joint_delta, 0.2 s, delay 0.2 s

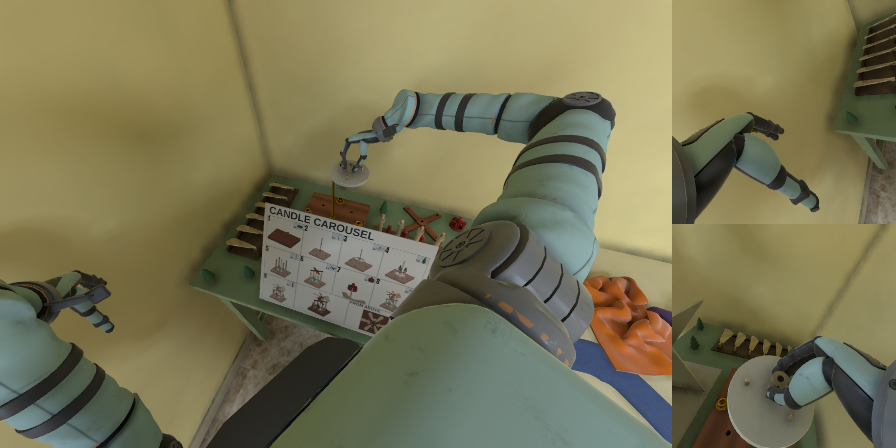R joints 29 99 -41 93 -56 51 146, 439 -440 281, -9 41 -91, 97 22 0, 15, tips 13 24 104, 20 50 105, 5 52 105. L joints 29 -7 -1 126 51 -152 66, 441 154 264, 0 0 -100, -100 0 0, 81, tips 13 10 103, 18 -89 104, 3 -90 105. Torso joints 341. Base. Head -41 49. Camera 71 -54 667, 47 -43 -77, -66 -75 3

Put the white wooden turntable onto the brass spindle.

R572446472482401501607485t501506499i499497499m501497499 L500500500500500500500500 B500500500
